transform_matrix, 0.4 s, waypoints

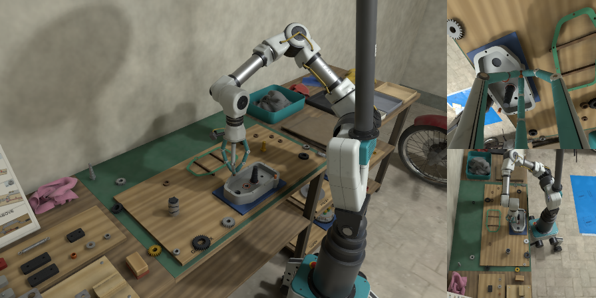R 440 108 88, -4 -2 -100, 42 -91 0, 6, tips 0 -10 199, 8 4 199, -8 4 199. Base. Camera -42 1008 872, 42 -71 -56, -85 -53 3
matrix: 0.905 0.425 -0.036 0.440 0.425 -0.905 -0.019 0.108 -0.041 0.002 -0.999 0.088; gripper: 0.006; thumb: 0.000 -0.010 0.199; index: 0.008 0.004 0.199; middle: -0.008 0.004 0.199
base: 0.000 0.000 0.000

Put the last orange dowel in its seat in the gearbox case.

matrix: 0.905 0.425 -0.028 0.440 0.424 -0.905 -0.019 0.109 -0.034 0.006 -0.999 0.085; gripper: 0.000; thumb: 0.000 -0.004 0.197; index: 0.000 -0.001 0.195; middle: 0.000 -0.001 0.195
